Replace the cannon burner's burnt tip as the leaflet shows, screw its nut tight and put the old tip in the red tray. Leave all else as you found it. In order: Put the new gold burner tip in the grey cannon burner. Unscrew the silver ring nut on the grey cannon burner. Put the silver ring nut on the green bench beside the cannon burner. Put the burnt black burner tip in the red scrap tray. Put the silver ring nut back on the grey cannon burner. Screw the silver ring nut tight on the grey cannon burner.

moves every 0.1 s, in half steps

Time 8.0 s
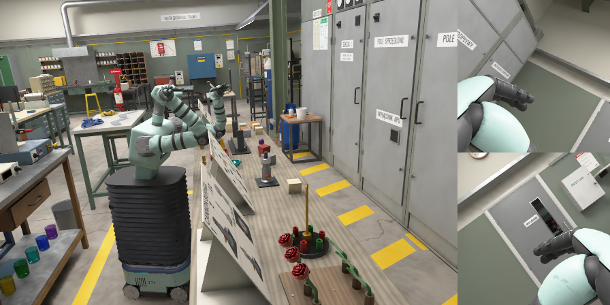C518 R446538592585498447448479417081t513490603i518589604m503589605e460604648 L483552710468492406410532528081t513510603i518411604m503411605e474631787

R497498500 L497498500
R494494500 L496492501
R493484501e497488523 L493482501e492480520
R492472500e490476538 L492470500e483462531
R489460503500500497500e486470537 L490460501500500497500e476452530
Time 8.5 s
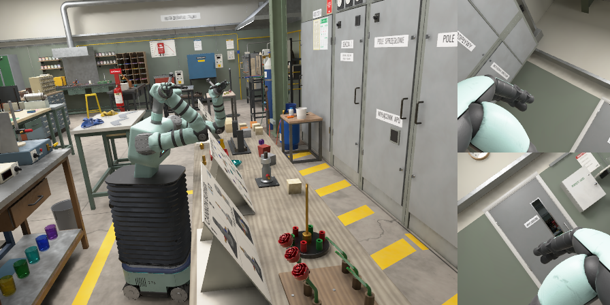C518 R445533592585498447448479417081t513490603i518589604m503589605e459599653 L483547711467492406410533528081t513510603i518411604m503411605e472626791

R492454503e483468534 L490454501e475446525
R496450501e482460533 L494450500e476440524
R499450499e482460527 L500450500e479440518
R499452499e482462521 L500452500e480446514
R499456499e483466520 L499456499e480450511
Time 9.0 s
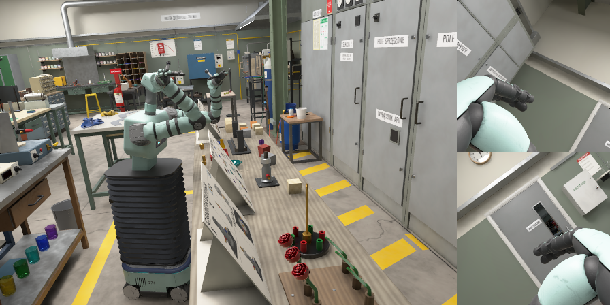C518 R444520592585498447448480417081t513490603i518589604m503589605e453587661 L482534711467492406410533529081t513510603i518411604m503411605e466609797

R499458499e483468517 L497458500e482452510
R497460500e484472516 L499460499e482456507
R497460500e484470516 L499458499e482454507
R499458499e484468516 L499458499e483452506
R499456499e484466516 L499458499e484452507
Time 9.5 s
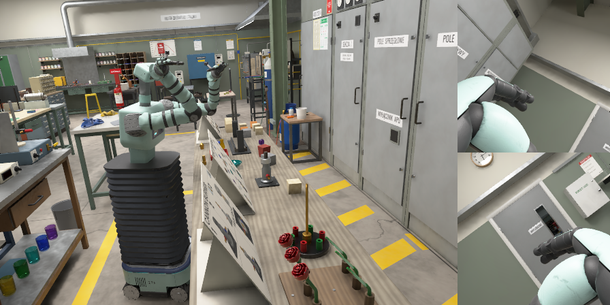C518 R444508592585498447448480417081t513490603i518589604m503589605e449576665 L482522711467492406410533529081t513510603i518411604m503411605e461595799

R499460499e486468514 L499460499e486454506
R500462500e487468513 L499460499e487456504
R500462500e487468513 L500460500e489458503
R499464499e487470510 L499464499e487460504
R499464499e487470510 L499464499e487460504
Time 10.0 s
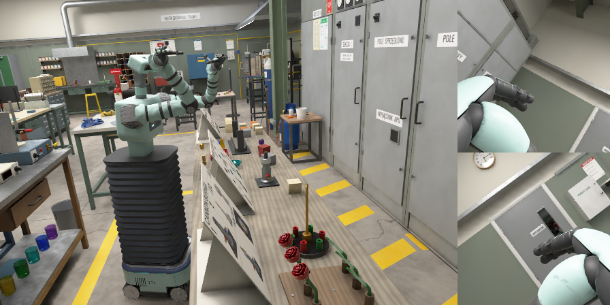C518 R445498592585498447448479417081t513490603i518589604m503589605e445566669 L482512711467492406410533529081t513510603i518411604m503411605e457583801

R499460499e487464513 L497460500e489456503
R499462499e487466513 L497462500e489458503
R500460500e487462513 L499460499e489454503
R499460499e487460513 L500460497e489454503
R499464499e489464514 L501464499e490456504
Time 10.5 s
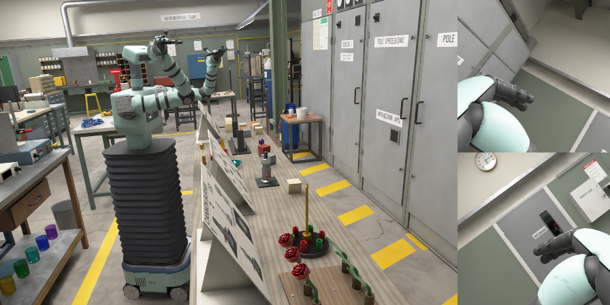C518 R445488592585498447448480417081t513490603i518589604m503589605e441555672 L483502711467492406410533529081t513510603i518411604m503411605e454570802

R500470500500500503500e489470514 L500470497500500503500e490462504
R501480499e492478514 L500480500e492474506
Re494488514 Le494484506
R499498499 L499498499
hold
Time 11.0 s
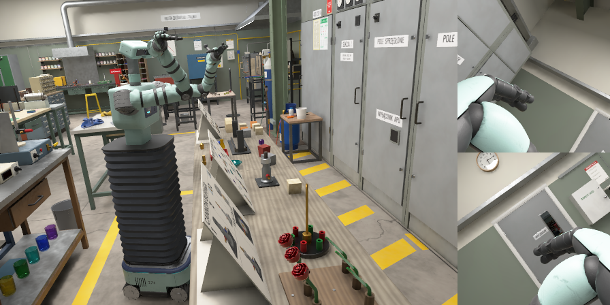C518 R446485592585499447448479417081t513490603i518589604m503589605e439549675 L484499711467492406410532529081t513510603i518411604m503411605e452563803

hold
hold
hold
hold
Li501500500
